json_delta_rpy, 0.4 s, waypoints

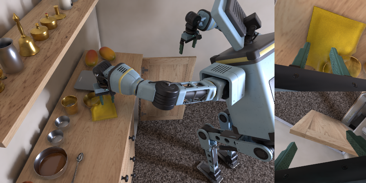R 498 32 880, 0 0 -100, 0 100 0, 110. L 444 684 855, 0 0 -100, 35 94 0, 44. Camera -258 1027 1687, 56 -43 -71, -61 -79 0

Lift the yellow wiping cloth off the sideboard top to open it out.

{"left": {"position": {"x": -0.1, "y": -0.5, "z": -31.5}, "rotation": {"roll": 0.0, "pitch": 0.0, "yaw": -0.2}}}
